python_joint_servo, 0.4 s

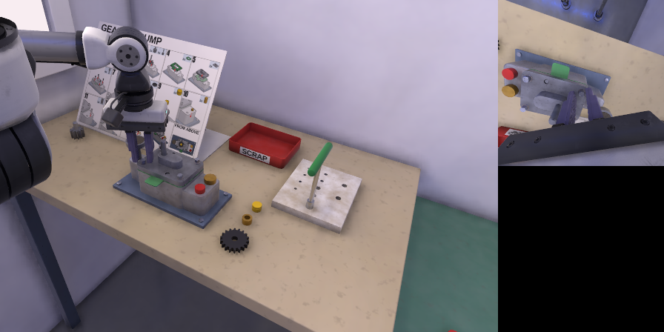R joints -87 92 92 135 90 87 102, 560 116 103, 0 0 -100, -50 87 0, 19. Torso joints 670. Base. Camera 124 -336 517, 74 34 -58, 46 -88 7
arm.servo_j([-1.526, 1.611, 1.601, 2.358, 1.566, 1.521, 1.787])
arm.gripper.move(0.019)
torso.move(0.670)
base.move(0.000, 0.000, 0.000)

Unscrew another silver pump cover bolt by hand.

arm.servo_j([-1.525, 1.606, 1.613, 2.357, 1.577, 1.515, 1.786])
